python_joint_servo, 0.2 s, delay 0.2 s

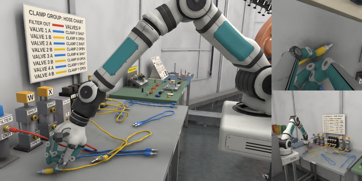R joints -31 41 97 29 16 42, 625 381 23, 33 35 -88, 79 -61 5, 23, tips 0 -16 146, -20 7 93, 16 21 146, -13 10 147, 12 4 124. Torso joints 670. Base. Camera 159 806 393, 40 -89 -22, -91 -41 1
arm.servo_j([-0.542, 0.717, 1.686, 0.505, 0.284, 0.739])
arm.gripper.move(0.023)
arm.move_thumb(0.000, -0.016, 0.146)
arm.move_index(-0.020, 0.007, 0.093)
arm.move_middle(0.016, 0.021, 0.146)
arm.move_ring(-0.013, 0.010, 0.147)
arm.move_little(0.012, 0.004, 0.124)
torso.move(0.670)
base.move(0.000, 0.000, 0.000)

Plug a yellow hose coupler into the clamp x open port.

arm.servo_j([-0.542, 0.711, 1.687, 0.499, 0.289, 0.746])
arm.gripper.move(0.022)
arm.move_thumb(0.000, -0.015, 0.145)
arm.move_index(-0.020, 0.007, 0.094)
arm.move_ring(-0.009, 0.014, 0.147)
arm.move_little(0.013, 0.004, 0.124)
